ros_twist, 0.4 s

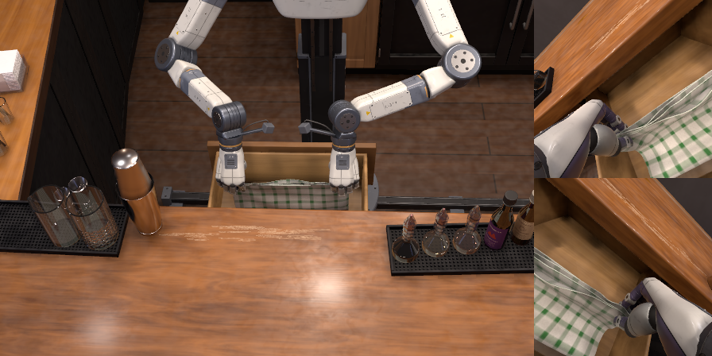R 533 -212 974, -18 0 -98, 98 1 -18, 0, tips 15 35 125, 21 52 126, 2 49 127, -13 48 123, -27 48 109. L 532 53 974, -18 0 -98, -98 0 18, 0, tips 16 -36 126, 22 -52 126, 4 -51 126, -13 -47 122, -27 -49 109. Base. Camera 1639 40 2453, -61 -10 -79, -7 100 -7

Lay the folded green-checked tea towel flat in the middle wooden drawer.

right_twist: {linear: {x: 0.099, y: 0.001, z: -0.097}, angular: {x: 0.00, y: -0.23, z: -0.02}}
right_gripper: {position: 0.000}
right_thumb: {thumb_x: 0.000, thumb_y: 0.000, thumb_z: 0.000}
right_index: {index_x: 0.000, index_y: 0.000, index_z: 0.000}
right_middle: {middle_x: 0.000, middle_y: 0.000, middle_z: 0.000}
right_ring: {ring_x: 0.000, ring_y: 0.000, ring_z: 0.000}
right_little: {little_x: 0.000, little_y: 0.000, little_z: 0.000}
left_twist: {linear: {x: 0.099, y: 0.001, z: -0.098}, angular: {x: 0.01, y: -0.23, z: 0.01}}
left_gripper: {position: 0.000}
left_thumb: {thumb_x: 0.000, thumb_y: 0.000, thumb_z: 0.000}
left_index: {index_x: 0.000, index_y: 0.000, index_z: 0.000}
left_middle: {middle_x: 0.000, middle_y: 0.000, middle_z: 0.000}
left_ring: {ring_x: 0.000, ring_y: 0.000, ring_z: 0.000}
left_little: {little_x: 0.000, little_y: 0.000, little_z: 0.000}
cmd_vel: {linear: {x: 0.000, y: 0.000}, angular: {z: 0.000}}
